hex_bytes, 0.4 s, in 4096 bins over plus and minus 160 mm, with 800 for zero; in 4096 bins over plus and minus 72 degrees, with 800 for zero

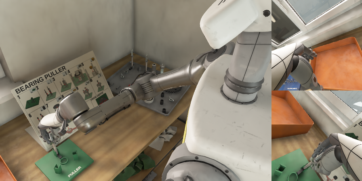R -325 746 604, -5 100 0, -96 -5 26, 10, tips 16 37 134, 26 65 135, 6 62 135, -11 47 60. L -447 513 244, 0 100 0, 95 0 -32, 104, tips 9 10 133, 25 -112 135, 6 -113 135, -11 -113 131. Base. Camera 854, 0 63 78, 100 0 0

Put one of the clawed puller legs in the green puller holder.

7FF7F5827800800800FFF81A74E84981287F82780084181C800800800800800800800800800000800800800800800800800800800800800800800800800
